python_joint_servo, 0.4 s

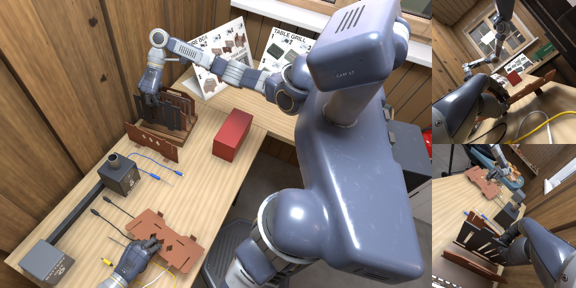R joints 39 69 -50 54 85 -99 -76, 568 -262 1073, 0 0 -100, 8 100 0, 0, tips 15 38 124, 23 51 125, 6 52 124, -10 41 57, -22 40 52. L joints 51 44 -70 37 117 -114 -121, 389 211 919, -22 -70 -68, 21 64 -74, 0, tips 14 -40 124, 23 -53 125, 5 -53 124, -10 -43 56, -22 -41 51. Torso joints 691. Base. Camera 210 400 1793, 9 -60 -80, -97 -25 8
right.servo_j([0.680, 1.201, -0.879, 0.936, 1.486, -1.725, -1.333])
right.gripper.move(0.000)
right.move_thumb(0.015, 0.038, 0.124)
right.move_index(0.023, 0.051, 0.125)
right.move_middle(0.006, 0.052, 0.124)
right.move_ring(-0.010, 0.041, 0.057)
right.move_little(-0.022, 0.040, 0.052)
left.servo_j([0.889, 0.775, -1.220, 0.654, 2.048, -1.989, -2.112])
left.gripper.move(0.000)
left.move_thumb(0.014, -0.040, 0.124)
left.move_index(0.023, -0.053, 0.125)
left.move_middle(0.005, -0.053, 0.124)
left.move_ring(-0.010, -0.043, 0.056)
left.move_little(-0.022, -0.041, 0.051)
torso.move(0.691)
base.move(0.000, 0.000, 0.000)

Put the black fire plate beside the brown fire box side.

right.servo_j([0.681, 1.221, -0.867, 0.945, 1.494, -1.745, -1.313])
right.move_thumb(0.017, 0.057, 0.116)
right.move_index(0.021, 0.041, 0.121)
right.move_middle(0.006, 0.044, 0.120)
right.move_ring(-0.010, 0.043, 0.056)
right.move_little(-0.021, 0.040, 0.052)
left.servo_j([0.894, 0.774, -1.221, 0.661, 2.047, -1.988, -2.111])
left.move_thumb(0.016, -0.063, 0.114)
left.move_index(0.021, -0.045, 0.122)
left.move_middle(0.005, -0.047, 0.121)
left.move_ring(-0.010, -0.044, 0.055)
left.move_little(-0.021, -0.041, 0.051)
